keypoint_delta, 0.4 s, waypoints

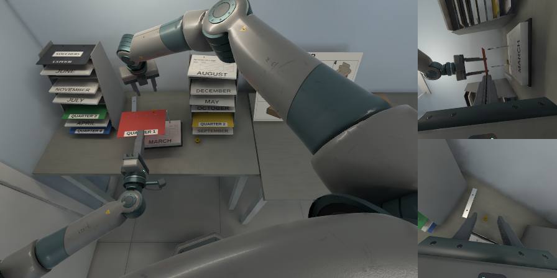R -270 572 641, -14 93 35, 93 -1 37, 61. L -252 583 414, -9 0 100, 0 100 0, 1. Base. Camera 714, 0 83 56, 100 0 0

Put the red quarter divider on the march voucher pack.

R501500501499500496498501498 L544506532502496500502505500 B500500500
